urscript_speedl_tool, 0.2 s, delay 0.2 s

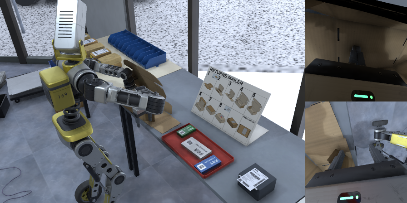R -128 1114 1418, 0 100 0, -78 0 -62, 74. L -186 1132 1662, 21 98 -5, 54 -16 -83, 0. Base. Camera 1948, -4 57 82, 100 7 0

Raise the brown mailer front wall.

speedl(in_tool([-0.043, -0.039, -0.004, 0.00, 0.00, 0.00]), a=5) # right
rq_move(82) # right
speedl(in_tool([0.000, 0.000, 0.000, 0.00, 0.00, 0.00]), a=5) # left
rq_move(243) # left
set_base([0.000, 0.000, 0.00])
